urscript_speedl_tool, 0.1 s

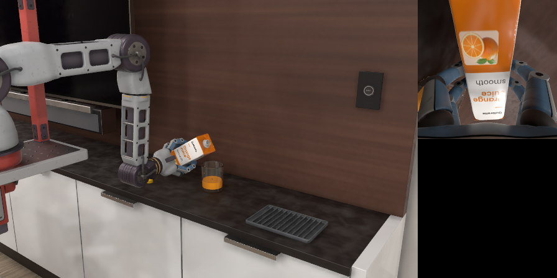R -84 466 1453, 61 0 80, -42 -85 32, 61, tips 19 -38 146, 18 39 146, -18 38 146, -18 -38 146. Base. Camera 572, 0 27 96, 100 0 0

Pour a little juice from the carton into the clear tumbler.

speedl(in_tool([0.016, -0.004, 0.004, -0.02, -0.02, 0.34]), a=5)
rq_move(161)
set_thumb([0.000, 0.000, 0.000])
set_index([0.000, 0.000, 0.000])
set_middle([0.000, 0.000, 0.000])
set_ring([0.000, 0.000, 0.000])
set_base([0.000, 0.000, 0.00])
